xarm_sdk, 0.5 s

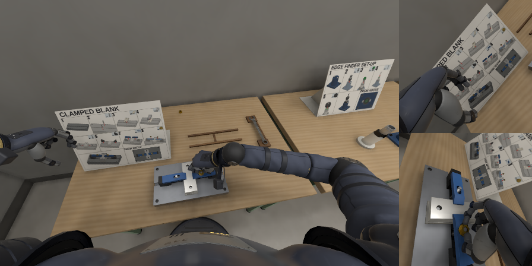R 356 -11 80, -4 -1 -100, 37 93 -3, 3, tips 10 34 107, 23 61 109, 6 44 74, -9 41 67, -20 40 61. L 352 430 272, 0 0 -100, -98 18 0, 49, tips 15 -15 124, 24 -78 125, 6 -79 125, -10 -40 66, -21 -39 60. Base. Camera 124 0 680, 59 -1 -80, -1 -100 0
right.set_servo_cartesian([356.1, -11.2, 79.8, -178.4, -1.8, 158.5])
right.set_gripper_position(30)
right.move_thumb(9.9, 34.2, 106.7)
right.move_index(23.5, 61.1, 109.1)
right.move_middle(6.3, 43.9, 74.2)
right.move_ring(-9.3, 41.0, 67.4)
right.move_little(-20.4, 39.7, 60.8)
left.set_servo_cartesian([351.5, 429.9, 272.3, -179.9, -0.2, -100.1])
left.set_gripper_position(432)
left.move_thumb(14.9, -14.5, 124.4)
left.move_index(23.5, -78.2, 125.4)
left.move_middle(6.4, -78.6, 125.1)
left.move_ring(-9.7, -40.4, 66.1)
left.move_little(-21.4, -38.8, 59.5)
base.move(0.0, 0.0, 0.0)

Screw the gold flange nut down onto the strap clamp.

right.set_servo_cartesian([355.4, -11.8, 79.4, -178.3, -1.8, 158.4])
right.set_gripper_position(5)
right.move_thumb(18.5, 35.2, 104.5)
right.move_index(18.0, 58.5, 105.8)
right.move_middle(6.3, 44.3, 73.5)
right.move_ring(-9.3, 41.0, 67.5)
right.move_little(-20.2, 39.7, 60.8)
left.set_servo_cartesian([351.2, 429.4, 272.7, -179.9, -0.2, -100.3])
left.set_gripper_position(434)
left.move_thumb(15.0, -14.6, 124.4)
left.move_index(23.4, -78.1, 125.3)
left.move_middle(6.4, -78.4, 125.0)
left.move_ring(-9.7, -40.6, 65.6)
left.move_little(-21.2, -38.6, 59.7)
